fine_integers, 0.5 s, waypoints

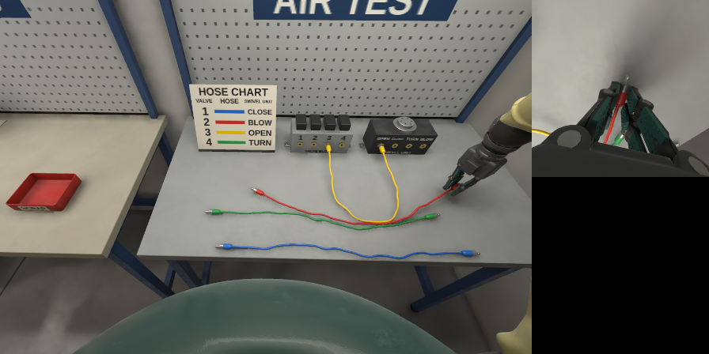R 607 -594 908, 0 0 -100, -89 -46 0, 15. Base. Camera 127 1 1524, 63 1 -77, 2 -100 0
60749,-59363,90766,-26839,16319,-8,1474,0,0,0

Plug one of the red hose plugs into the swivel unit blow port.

66394,-57914,91306,-30519,7370,6,690,1,0,-2
